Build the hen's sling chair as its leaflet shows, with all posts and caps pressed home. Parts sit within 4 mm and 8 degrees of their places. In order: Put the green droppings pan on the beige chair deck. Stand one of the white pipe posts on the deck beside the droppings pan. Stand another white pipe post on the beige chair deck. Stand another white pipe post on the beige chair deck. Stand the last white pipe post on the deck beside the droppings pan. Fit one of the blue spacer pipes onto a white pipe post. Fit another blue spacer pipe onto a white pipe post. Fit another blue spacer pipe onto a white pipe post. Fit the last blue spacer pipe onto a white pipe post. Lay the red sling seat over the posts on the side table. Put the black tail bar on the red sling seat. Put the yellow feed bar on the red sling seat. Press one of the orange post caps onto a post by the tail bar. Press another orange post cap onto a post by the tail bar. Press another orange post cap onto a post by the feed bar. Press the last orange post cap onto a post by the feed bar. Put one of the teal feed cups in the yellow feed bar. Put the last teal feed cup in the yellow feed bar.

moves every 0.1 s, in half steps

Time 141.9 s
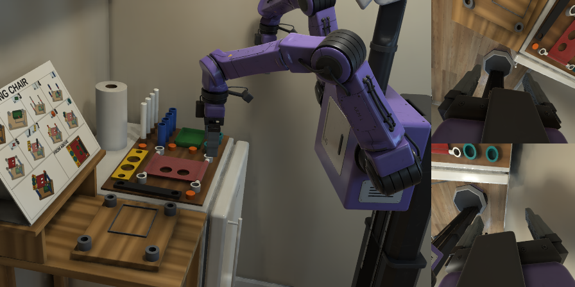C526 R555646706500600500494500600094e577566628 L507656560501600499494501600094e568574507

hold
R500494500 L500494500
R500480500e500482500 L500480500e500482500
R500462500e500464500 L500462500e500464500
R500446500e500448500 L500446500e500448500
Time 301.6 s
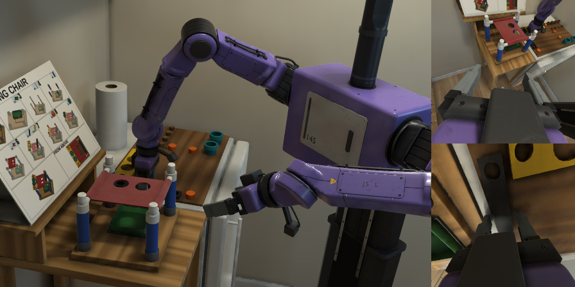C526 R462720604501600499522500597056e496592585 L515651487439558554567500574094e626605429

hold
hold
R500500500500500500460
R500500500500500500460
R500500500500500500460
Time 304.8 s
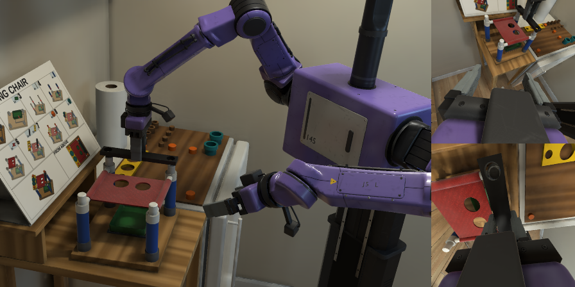C526 R459674574500600500515500599033e526569567 L515651487439558554567500574094e626605429

hold
hold
hold
R502500500500498500500
R504502498
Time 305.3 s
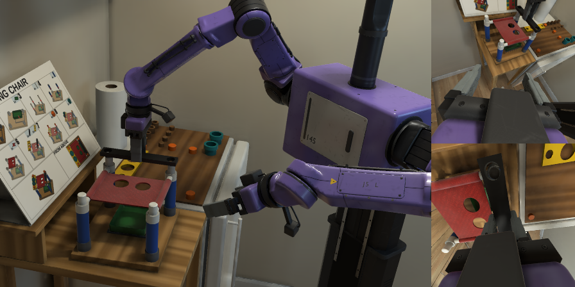C526 R459675574500600500515500599033e526569567 L515651487439558554567500574094e626605429

R506502499
R506504499
R504504500
R500506500
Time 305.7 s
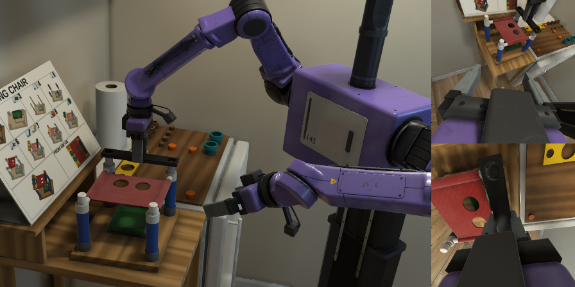C526 R459675573500600500514500599033e526569567 L515651487439558554567500574094e626605429

R500508502
R500508500
R500508500
R502506498
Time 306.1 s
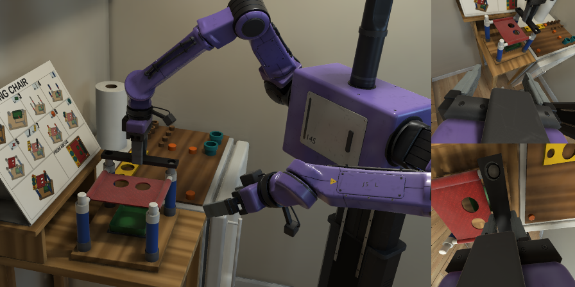C526 R459676573500600500514500599033e525570567 L515651487439558554567500574094e626605429

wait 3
R500500500
R502502500
R502506502
R502512502498500498500
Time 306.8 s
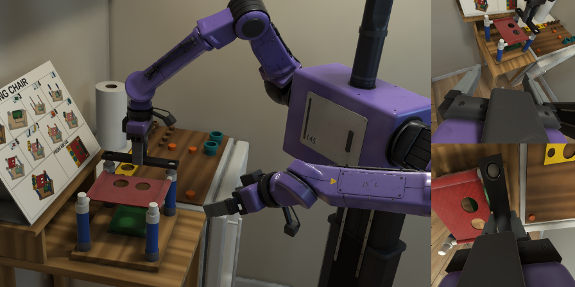C526 R460677573500600500514500599033e525570567 L515651487439558554567500574094e626605429

R502516502
R502520502
R502520502500500500500
R502520502
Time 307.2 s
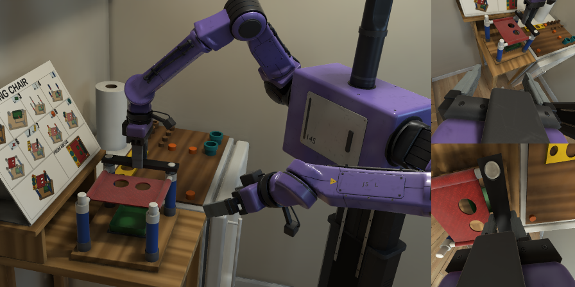C526 R460680574501600499514500599033e523571567 L515651487439558554567500574094e626605429

R500516502
hold
R500506500
hold
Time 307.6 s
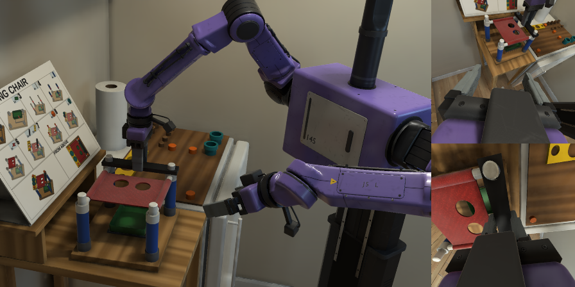C526 R460682574501600500514500599033e522572567 L515651487439558554567500574094e626605429

hold
hold
R500500500500500500521
hold
hold
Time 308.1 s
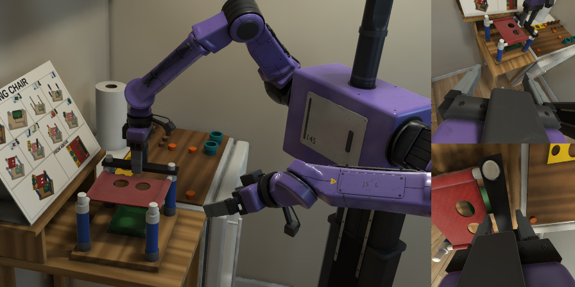C526 R460682574501600500514500599054e522572567 L515651487439558554567500574094e626605429

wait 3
R500492500
R500484500
R500466502
R499452506500502500528
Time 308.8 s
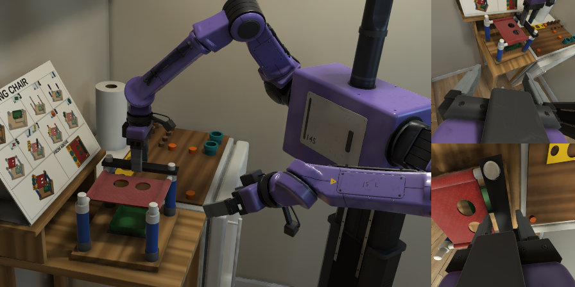C526 R460680574501600500514500599054e523571567 L515651487439558554567500574094e626605429

R496450524500512500500
R492460543500524500500e509488509
R488480565500536500500
R482496581500544500500
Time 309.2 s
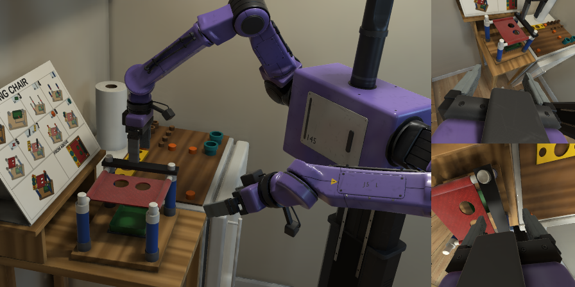C526 R459674579501600499524500597082e525568569 L515651487439558554567500574094e626605429

R481510589500548500500
R481516593500550500500
R481518595502550500500
R483516597502550500500
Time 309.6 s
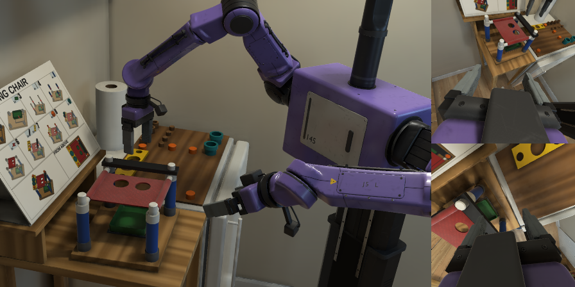C526 R456675593501600499548501588082e520570573 L515651487439558554567500574094e626605429

R481516597502550500500
R481516597500550502500e459520530
R483520597500550502500e457524532
R483524595500550502500e459526532
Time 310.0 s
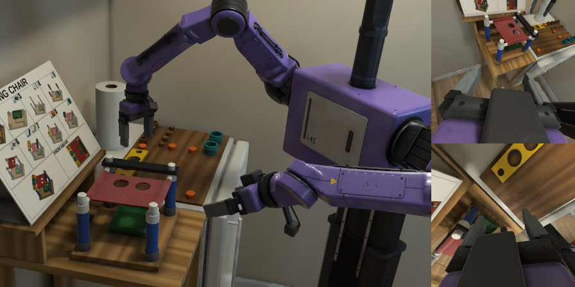C526 R453678608500600499570501572082e513573578 L515651487439558554567500574094e626605429

R485528589502550500500e456528536
R484530585502550500500e456530536
R485536577502548500500e457534534
R483540571502548500500
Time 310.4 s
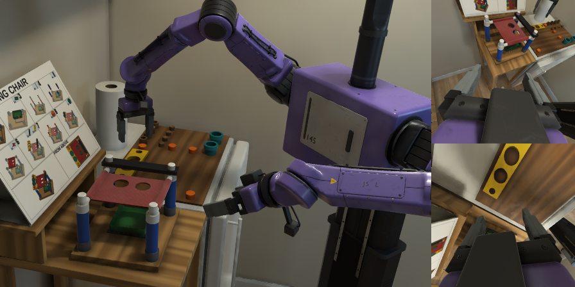C526 R451683621500600499586500551082e506577584 L515651487439558554567500574094e626605429

R484546563502550500500
R485550555500550502500
R487554551500550502500
R489556549500550502500
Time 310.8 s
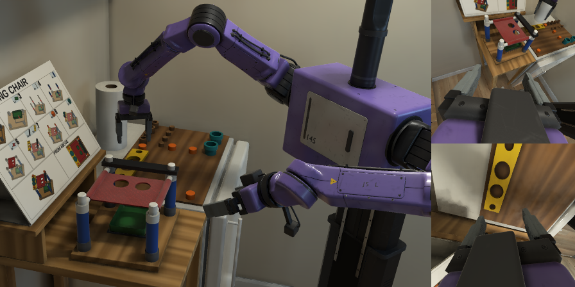C526 R449690630500600499596500526082e500584589 L515651487439558554567500574094e626605429

R487558549502550500500
R487560547502548500500
R486556545500546500500
R486552541500542502500
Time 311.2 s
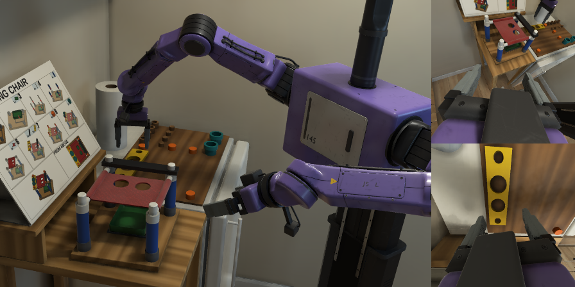C526 R447699637500600500600500500082e495592593 L515651487439558554567500574094e626605429

R487550533500536502500
R489550527500528502500
R494550518500520500500e483546510
R497548514e485542509
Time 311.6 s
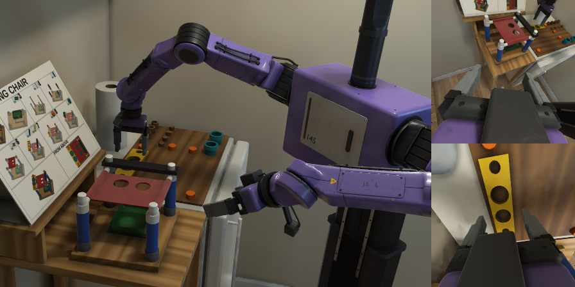C526 R445707642500600500599500483082e491599598 L515651487439558554567500574094e626605429

R499548506500506500500
R500548504
R498546502
R496542502
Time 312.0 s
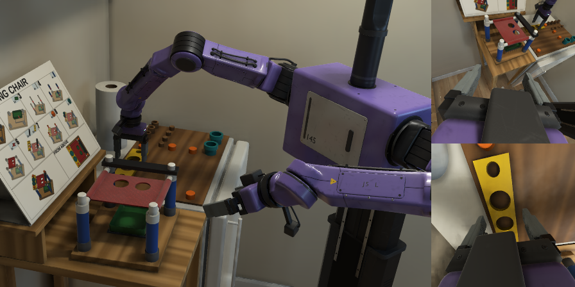C526 R445715643500600500598500481082e489605599 L515651487439558554567500574094e626605429

R498538500
R498532500
hold
hold
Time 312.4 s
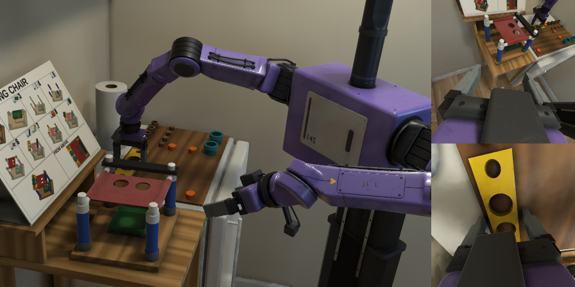C526 R444720643500600500598500481082e488609600 L515651487439558554567500574094e626605429

hold
hold
R500500500500502500460
R500500500500502500460
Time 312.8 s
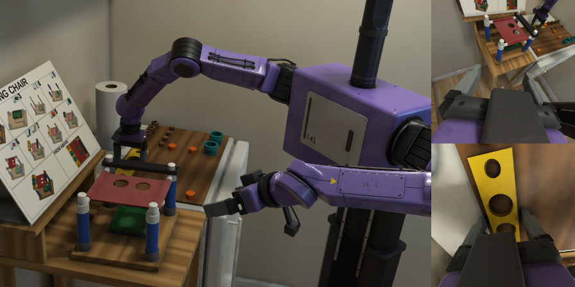C526 R444720643500600500598500480064e488609600 L515651487439558554567500574094e626605429

R500500500500500500460
R500500500500500500490
R500500500500500500490
R500500500500500500490
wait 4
R500492500
R500482500
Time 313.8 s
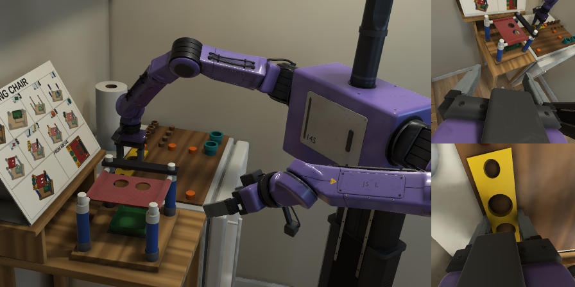C526 R444720643500600500598500480060e488609600 L515651487439558554567500574094e626605429

R502462500
R504444498500498500500
R509420493500492500500
R512404483500482500500
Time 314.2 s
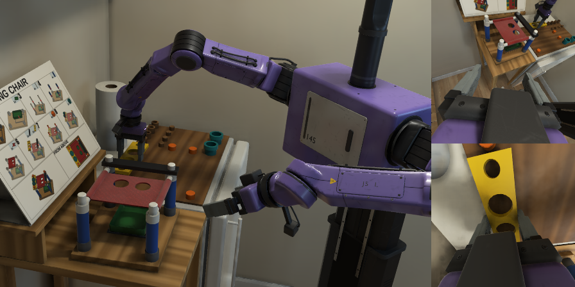C526 R445711642499600500598501482060e490603599 L515651487439558554567500574094e626605429

R521396474500470500500e534418461
R528394464500460500500e542414456
R534396457500452500500
R537398453500450498500
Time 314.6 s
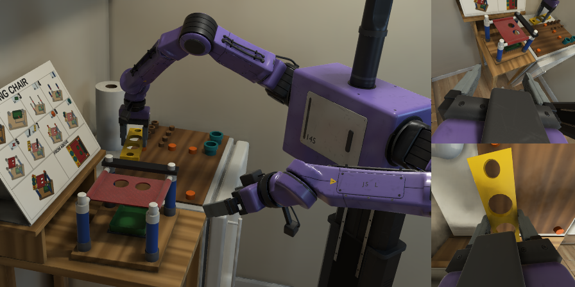C526 R449695637499600500600501503060e496590593 L515651487439558554567500574094e626605429

R539396453500448498500
R541396452500448498500
R537398447500448498500
R534404437500448498500
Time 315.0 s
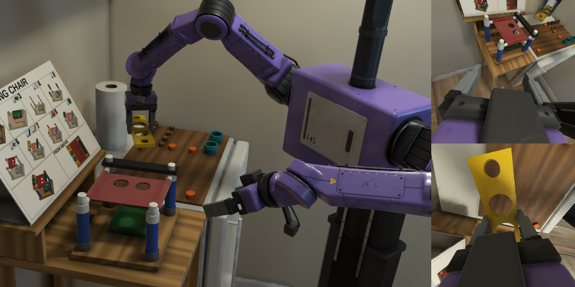C526 R454680630499600500596501530060e506577587 L515651487439558554567500574094e626605429

R526418416500448498500e571448449
R520434395500448500500e570460440
R512456375500450500500
R505474362500454498500
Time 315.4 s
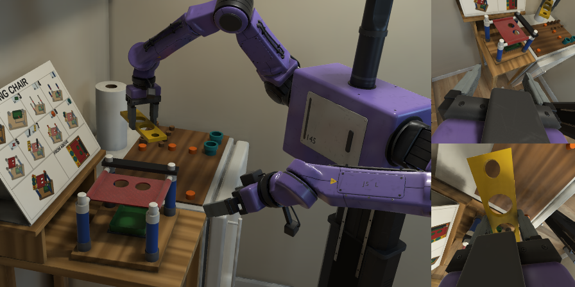C526 R457670614499600500584501554060e517569579 L515651487439558554567500574094e626605429

R502490354500456498500
R498500351500460498500
R497504347498460500500
R495504347498460500500
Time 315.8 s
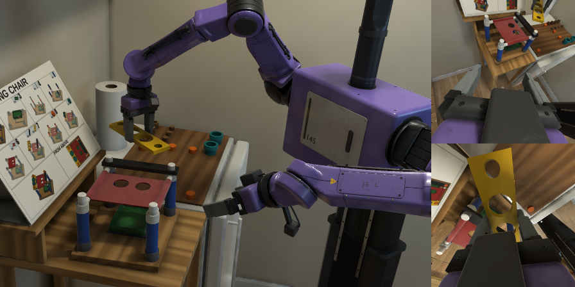C526 R457669592500600500570500571060e523569570 L515651487439558554567500574094e626605429

R494502349498460500500e521504470
R492500353498460500500e514502483
R490500350498462500500e503502492
R488502348498460500500e494506497
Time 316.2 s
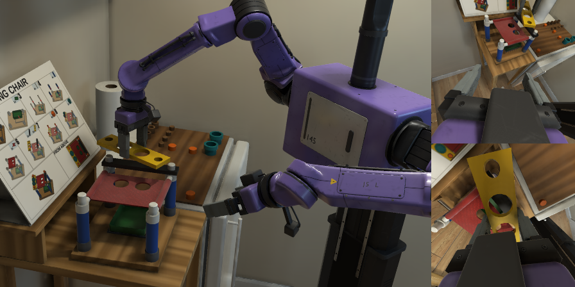C526 R455670569500600500554500584060e526570566 L515651487439558554567500574094e626605429

R489502346498462500500e489516489
R492502349498460500500e485520487
R492500351500462500500e482526482
R494496355500462500500
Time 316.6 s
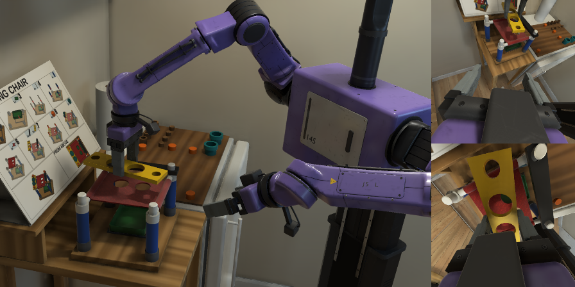C526 R454670545501600500535500594060e524573564 L515651487439558554567500575094e626605429

R495494365498466500500
R495494381498468500500e482534478
R495500403498474502500e477530488
R497508425498480502500
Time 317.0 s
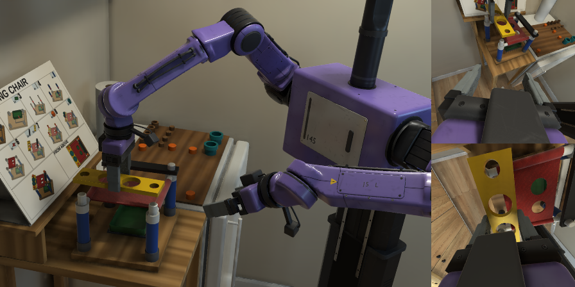C526 R453670527501600500519500598060e521578560 L515651486439558554567500575094e626605429

R497516449
R497522468498492500500
R498524482
R499522492500498500500
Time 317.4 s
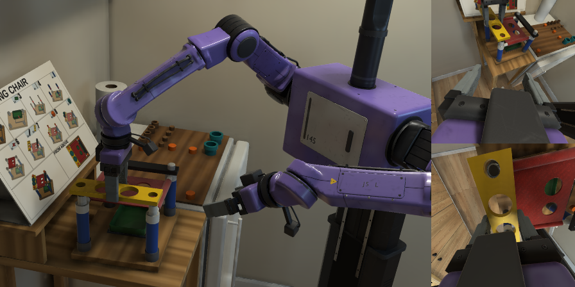C526 R452673522501600500514500599060e518582559 L515651487439558554567500574094e626605429

R500516498
hold
hold
hold
hold
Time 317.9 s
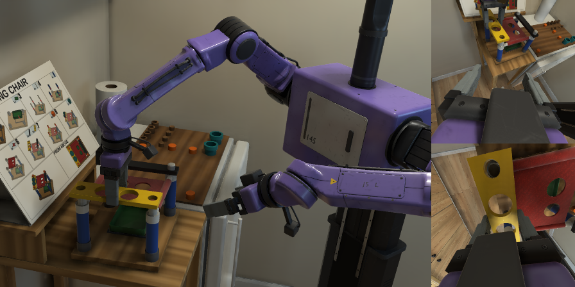C526 R452674521500600500515500599060e518583558 L515651487439558554567500574094e626605429

R500500500
R502502500
R502504500
R502506500
R502506500
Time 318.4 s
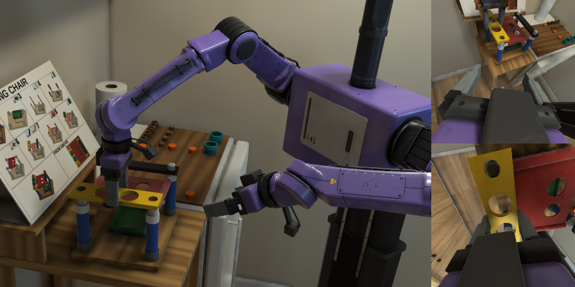C526 R452675521500600500515500599060e518583558 L515651487439558554567500574094e626605429

R500506502
R500506500
R500506500
R500506500
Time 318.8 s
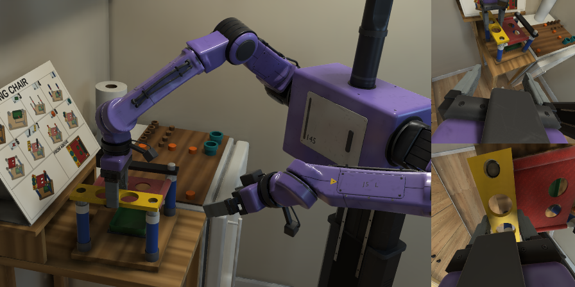C526 R452676521500600500515500599060e518583558 L515651487439558554567500574094e626605429

R500506500
hold
hold
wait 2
R500502500
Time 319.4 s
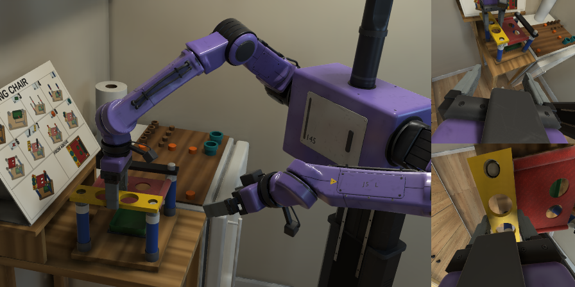C526 R452677521500600500514500599060e517584558 L515651487439558554567500574094e626605429

R498504500
R500508500
R500512500
R502518502
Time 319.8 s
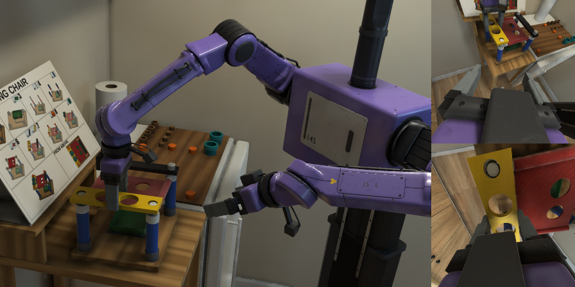C526 R452678521500600500514500599060e517584557 L515651487439558554567500574094e626605429

R502522502
R502520502
R500516500
R498512500
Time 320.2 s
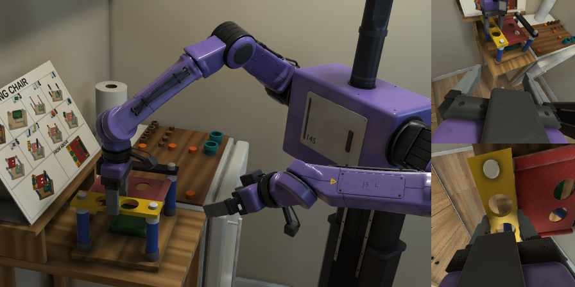C526 R452682522500600500514500599060e517586557 L515651487439558554567500574094e626605429

R498508502
R498504502
hold
hold
R498500502500500500518
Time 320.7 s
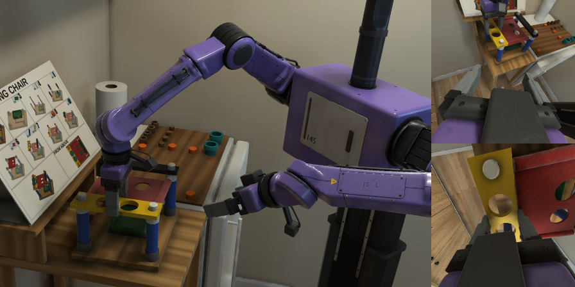C526 R452682522500600500514500599060e516586557 L515651487439558554567500574094e626605429

hold
hold
hold
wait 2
R502492500
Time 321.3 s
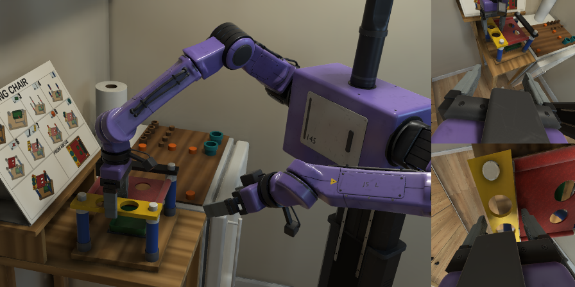C526 R452682522500600500515500599078e516586557 L515651487439558554567500574094e626605429

R502484500
R502464500
R503448506500500500474
R511442533
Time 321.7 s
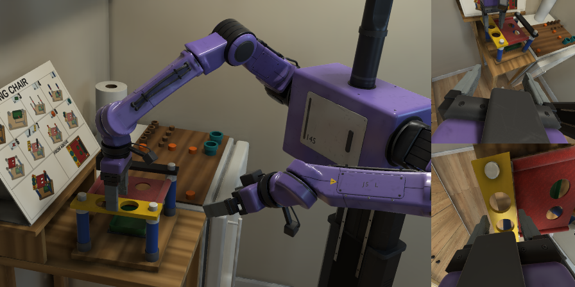C526 R452677522500600500515500599053e517584558 L515651487439558554567500574094e626605429

R522446566
R535462600500502500500
R542478623
R547490637500504500500
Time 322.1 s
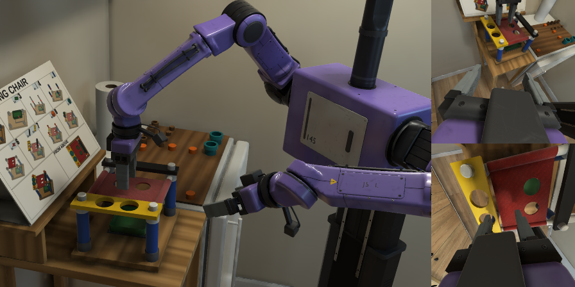C526 R457671536500600499515501599052e522574564 L515651487439558554567500574094e626605429

R547496643
R546498645
R546500645502502498500
R546502645502504498500
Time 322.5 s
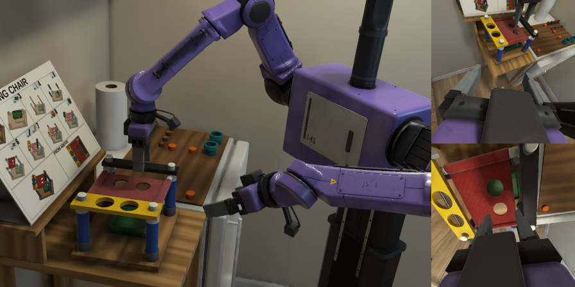C526 R464671558500600499517501599052e527564574 L515651487439558554567500574094e626605429

R547502643e526464561
R546504645e524466563
R548506645500502498500e524470563
R555518640500502498500e516476564
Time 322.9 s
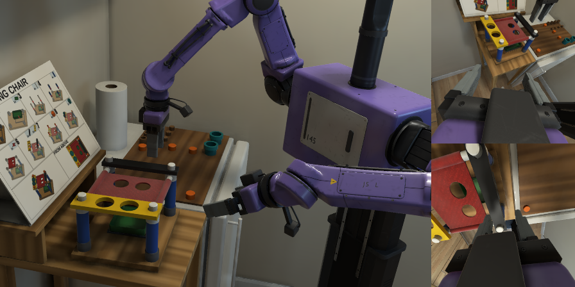C526 R471671581500600499518501598052e531559584 L515651487439558554567500574094e626605429

R560538628
R567568601502502500500
R569594573502502500500
R572612543
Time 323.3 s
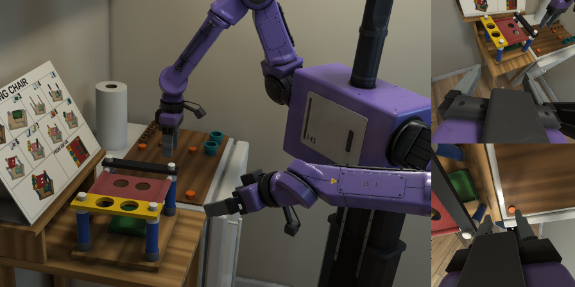C526 R481681596500600499519501598052e530557593 L515651487439558554567500574094e626605429

R572618523
R569616511
R564608508
R552592505
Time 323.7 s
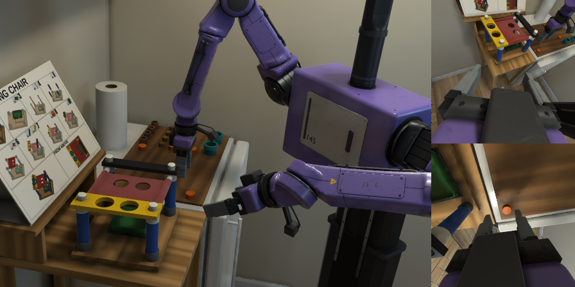C526 R491699598500600500519500598052e518564595 L515651487439558554567500574094e626605429

R540576506
R528562503
R520552500
R512548501
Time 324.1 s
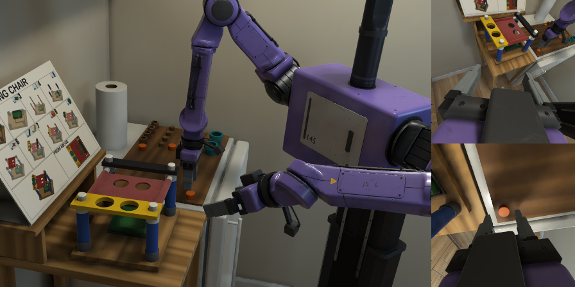C526 R496709599500600500519500598052e509571597 L515651487439558554567500574094e626605429

R506546501
R500548502
R496546502
R496542500
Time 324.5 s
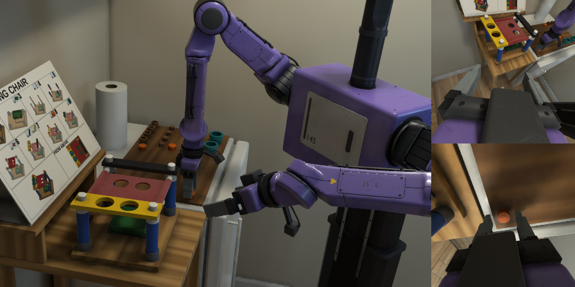C526 R496717599500600500519500598052e503578598 L515651487439558554567500574094e626605429

R500534500
hold
hold
hold
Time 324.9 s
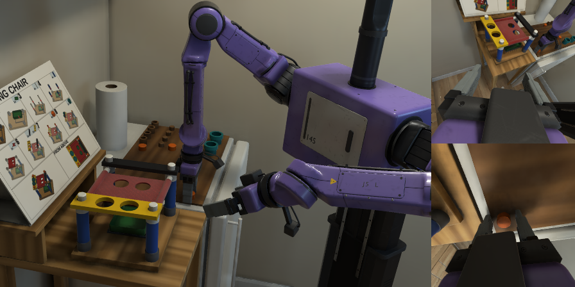C526 R496720599500600500519500598052e500582599 L515651487439558554567500574094e626605429

hold
R500500500500500500460
R500500500500500500460
R500500500500500500460
R500500500500500500490
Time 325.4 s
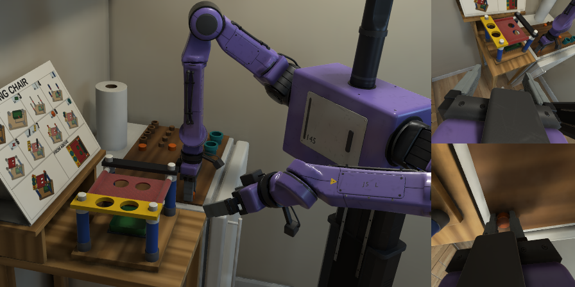C526 R496720599500600500519500598028e500582599 L515651487439558554567500574094e626605429

R500500500500500500490
R500500500500500500490
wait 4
R500492500
R498482502
R498462504
R495442508
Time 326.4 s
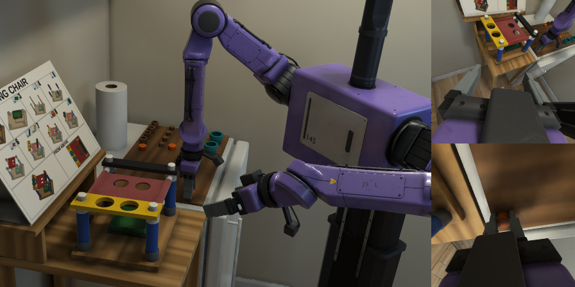C526 R495717599500600499519501598028e501580599 L515651487439558554567500574094e626605429

R489420509
R477402510500502500500
R459390508500504500500
R439386508500508500500
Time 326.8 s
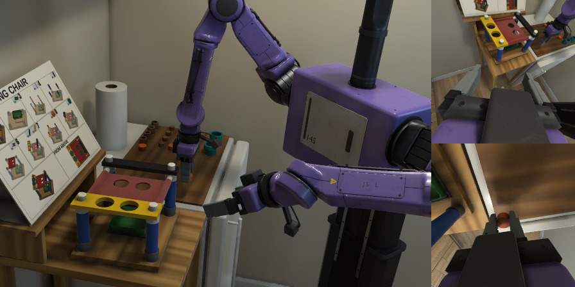C526 R492702600500600499520501598028e512568598 L515651487439558554567500574094e626605429

R423386505500508498500
R413386502500510498500
R408388499500510498500
R404388497502510500500
